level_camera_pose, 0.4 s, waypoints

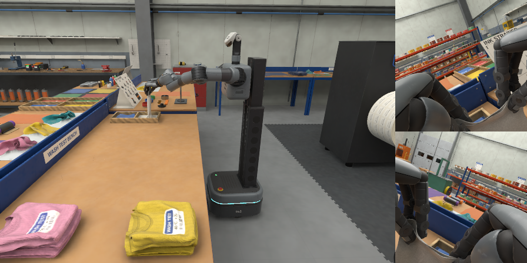R -381 376 1966, -30 86 -40, -90 -40 -18, 0, tips 16 38 123, 24 50 125, 6 52 126, -13 47 121. L -377 376 1884, -34 87 37, 91 40 -11, 0, tips 16 -40 125, 24 -55 126, 6 -54 126, -13 -48 121. Base. Camera 606, 0 35 94, 100 -1 0
R405594741470586460410460482000t500500500i500500500m500500500r500500500 L406594721466587537591540489000t500500500i500500500m500500500r500500500 B500500500

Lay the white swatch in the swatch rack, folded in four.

R388618740457581459417447481000t505533484i498480490m500487493 L389618719454581537584553488000t507462481i498524488m500514493
